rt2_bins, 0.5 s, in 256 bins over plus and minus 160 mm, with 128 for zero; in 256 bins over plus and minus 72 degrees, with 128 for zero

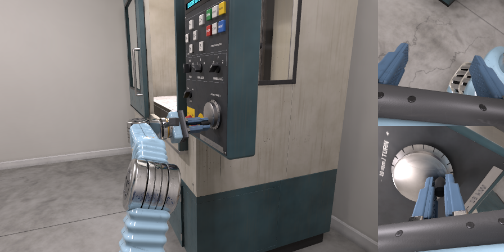R 481 -554 1042, 0 -100 0, -57 0 -82, 16. L 377 283 965, 40 -66 -64, -86 -51 -1, 94. Camera -277 -220 1227, 92 -34 -22, -35 -94 -2

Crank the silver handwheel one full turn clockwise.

0 155 128 139 128 128 128 220 128 128 128 128 128 128 0
